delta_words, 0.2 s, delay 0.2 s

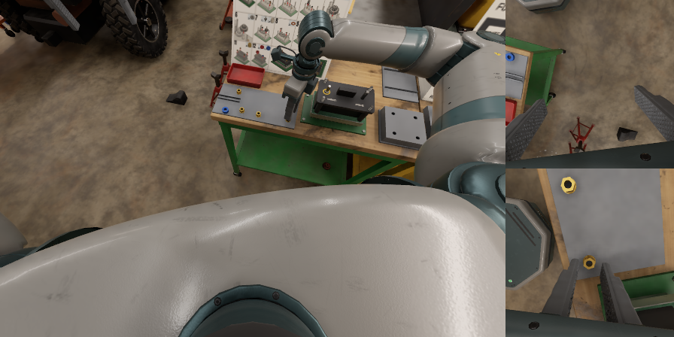R 140 507 414, 0 100 0, 55 0 83, 32. L -369 255 489, 0 100 0, -98 0 -18, 128. Head -10 69. Camera 550, 0 93 36, 100 0 0

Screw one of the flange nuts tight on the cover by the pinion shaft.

R left 1 down 24 tipaway 0 close 4 L right 0
